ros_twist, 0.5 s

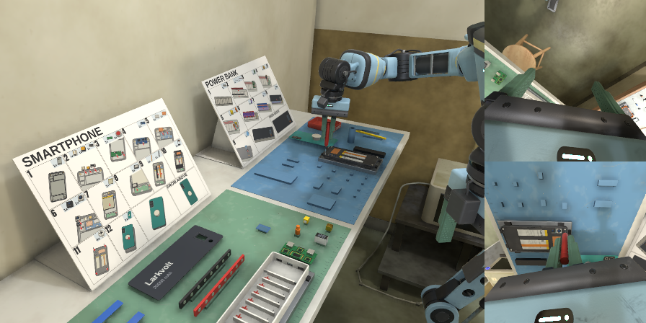R 459 -321 915, 0 0 -100, 99 -12 0, 11. L 290 389 1041, 0 0 -100, -25 97 0, 110. Base. Camera 530 855 1418, 16 -87 -46, -98 -17 0

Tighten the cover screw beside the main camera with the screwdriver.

right_twist: {linear: {x: 0.001, y: 0.001, z: 0.000}, angular: {x: 0.00, y: 0.00, z: 1.91}}
right_gripper: {position: 0.004}
left_twist: {linear: {x: 0.000, y: 0.000, z: 0.000}, angular: {x: 0.00, y: 0.00, z: 0.00}}
left_gripper: {position: 0.110}
cmd_vel: {linear: {x: 0.000, y: 0.000}, angular: {z: 0.000}}
